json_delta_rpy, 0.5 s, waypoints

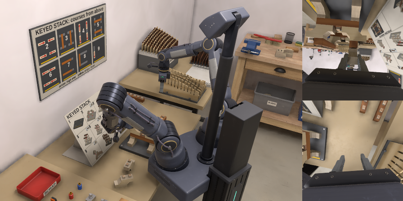R 538 -205 199, 0 1 -100, 71 -70 0, 50. L 373 154 197, 38 -82 -42, 91 42 0, 29. Base. Camera -668 946 1105, 64 -57 -52, -63 -77 6

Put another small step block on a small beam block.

{"right": {"position": {"x": 0.1, "y": 0.1, "z": 0.0}}, "left": {"position": {"x": -0.5, "y": 0.3, "z": -5.1}, "rotation": {"roll": -0.1, "pitch": 0.1, "yaw": 0.0}, "grip": 0.01}, "base": {"forward": 0.0, "left": -0.1, "turn_left": 0.0}}
